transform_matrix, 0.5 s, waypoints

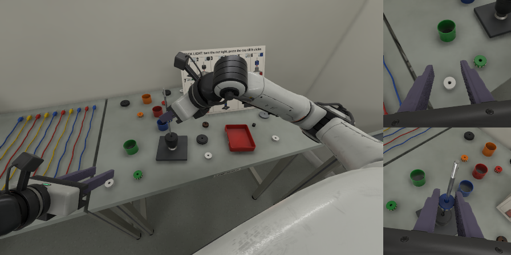R 503 -117 181, 61 36 -71, 50 -87 0, 27. L 451 125 81, 58 -40 -71, -57 -82 0, 50. Base. Head -25 46. Camera 143 -35 495, 63 -30 -72, -43 -90 0
right matrix: 0.611 0.500 0.614 0.503 0.352 -0.866 0.355 -0.117 0.709 -0.001 -0.705 0.181; gripper: 0.027
left matrix: 0.584 -0.570 0.578 0.451 -0.403 -0.821 -0.404 0.125 0.705 0.003 -0.709 0.081; gripper: 0.050
base: 0.000 0.000 0.000
head: -0.442 0.799

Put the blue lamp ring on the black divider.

right matrix: 0.610 0.500 0.614 0.503 0.352 -0.866 0.356 -0.117 0.709 -0.001 -0.705 0.149; gripper: 0.024
left matrix: 0.583 -0.571 0.577 0.451 -0.404 -0.821 -0.405 0.125 0.705 0.003 -0.709 0.081
